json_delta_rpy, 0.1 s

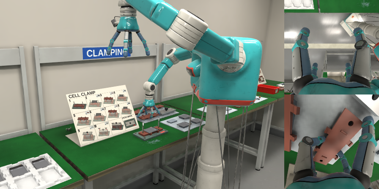R 371 -417 25, 0 0 -100, -51 86 0, 48, tips 0 -30 123, 88 0 115, 0 32 123, -86 0 117. L 427 335 538, 0 0 -100, 0 -100 0, 126, tips 0 73 123, 73 0 123, 0 -73 123, -73 0 123. Base. Camera 313 1237 614, 6 -97 -25, -100 -7 2

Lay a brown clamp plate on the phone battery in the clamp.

{"right": {"grip": 0.26, "index": {"index_x": 1.6, "index_y": 0.0, "index_z": -0.2}}}
